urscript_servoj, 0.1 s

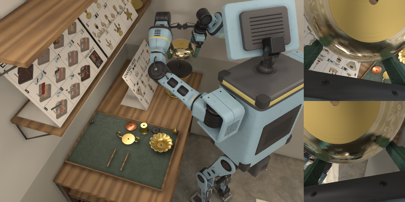R joints 91 6 -53 82 75 -116 6, 472 -5 402, 8 14 -99, 88 -47 0, 110. L joints 97 16 -58 62 83 -115 -71, 541 128 403, -7 -14 -99, -89 46 0, 110. Torso joints 517. Base. Camera -430 822 1274, 58 -34 -74, -52 -85 -1
servoj([1.5917, 0.1058, -0.9262, 1.4258, 1.3092, -2.0182, 0.1118]) # right
rq_move(0) # right
servoj([1.6961, 0.2791, -1.0081, 1.0843, 1.4487, -2.0122, -1.2412]) # left
rq_move(0) # left
set_torso([0.517])
set_base([0.000, 0.000, 0.0000])

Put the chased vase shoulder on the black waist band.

servoj([1.5907, 0.1000, -0.9242, 1.4225, 1.3007, -1.9982, 0.1166]) # right
rq_move(1) # right
servoj([1.6910, 0.2736, -1.0003, 1.0912, 1.4649, -2.0085, -1.2381]) # left
rq_move(1) # left
set_base([0.000, -0.002, -0.0123])
